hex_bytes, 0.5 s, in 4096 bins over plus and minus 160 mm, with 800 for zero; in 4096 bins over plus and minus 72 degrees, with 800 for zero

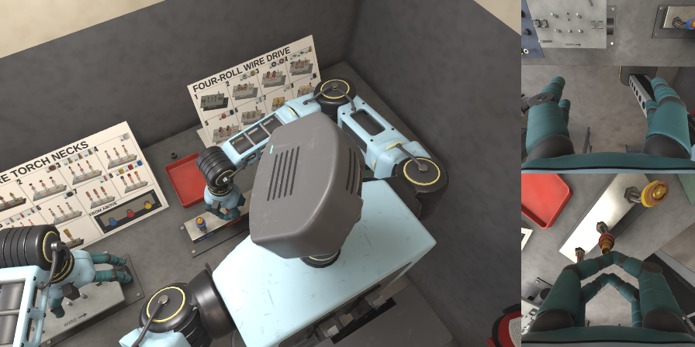R -109 917 423, 0 100 0, 96 0 -27, 0, tips 17 2 126, 19 8 130, -19 5 130, -19 -5 130. L -344 745 184, 0 100 0, 87 0 49, 112, tips 19 66 131, 19 -66 131, -19 -66 131, -19 66 131. Base. Camera 1079, -2 86 50, 100 2 0

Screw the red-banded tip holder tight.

7DD8037F18007FF80CFFF800800800800800800800800800800800800810802803800800800000800800800800800800800800800800800800800800800
